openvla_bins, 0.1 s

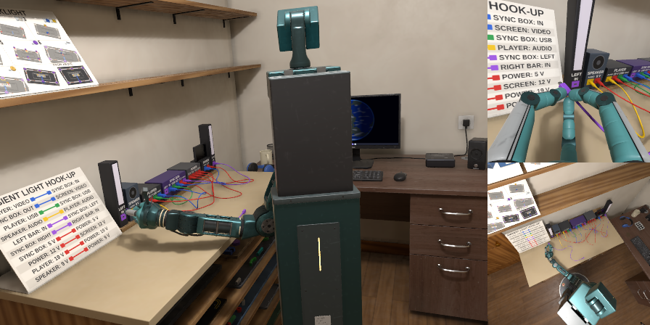R -394 179 1456, -70 -2 72, 70 21 69, 3, tips 0 -13 152, 8 4 149, -7 4 148. Base. Camera 1426, -9 -96 -25

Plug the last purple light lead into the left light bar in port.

126 131 140 139 143 119 3 128 128 128 128 128 128 128 128 128 128 128 128
